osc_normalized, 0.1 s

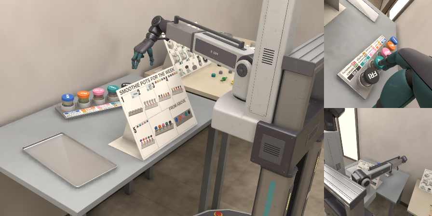R 693 -70 178, 0 1 -100, 21 98 1, 93, tips 15 -10 122, 24 104 119, 6 105 123, -9 32 79, -18 32 70. Base. Camera -546 1528 914, 51 -74 -44, -80 -59 6

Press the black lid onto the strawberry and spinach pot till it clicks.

[-0.042, -0.072, -0.009, -0.005, 0.003, -0.049, -1.00, 0.000, 0.000, 0.000, 0.000, 0.000, 0.000, 0.000, 0.000, 0.000, 0.000, 0.000, 0.000, 0.000, 0.000, 0.000, 0.000, 0.000, 0.000]
